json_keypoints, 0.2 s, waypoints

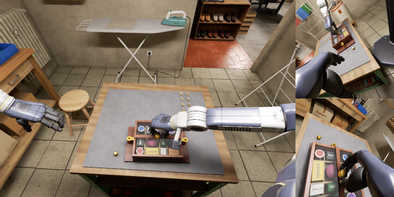R 420 -81 110, 3 4 -100, 59 81 5, 18, tips 15 32 124, 23 64 125, 6 64 124, -10 43 56, -22 42 51. L 430 364 211, 0 0 -100, 3 100 0, 96, tips 15 12 123, 21 -106 124, 4 -106 125, -13 -107 122, -28 -104 102. Base. Camera 113 -6 698, 67 -6 -74, -9 -100 0
{"right": {"points": [416.2, -85.1, 230.2, 408.7, -95.7, 109.5, 430.9, -65.4, 111.3], "thumb": [15.2, 31.5, 123.7], "index": [23.5, 64.0, 125.1], "middle": [6.2, 64.2, 124.5], "ring": [-10.3, 42.8, 56.0], "little": [-22.3, 42.1, 51.1]}, "left": {"points": [429.8, 363.9, 331.1, 431.6, 421.8, 211.1, 428.2, 305.8, 211.2], "thumb": [15.0, 12.0, 123.1], "index": [21.1, -105.7, 124.2], "middle": [4.0, -106.2, 125.3], "ring": [-12.5, -106.9, 121.5], "little": [-28.1, -104.4, 102.2]}, "base": [0.0, 0.0, 0.000]}

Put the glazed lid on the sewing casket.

{"right": {"points": [416.3, -84.7, 226.3, 413.5, -89.0, 105.9, 426.6, -71.1, 107.0], "thumb": [17.4, 49.7, 117.0], "index": [21.3, 51.8, 121.0], "middle": [6.3, 57.1, 121.9], "ring": [-10.6, 42.3, 55.7], "little": [-21.6, 41.7, 51.1]}, "left": {"points": [429.8, 363.8, 331.2, 431.6, 421.7, 211.2, 428.2, 305.7, 211.2]}}
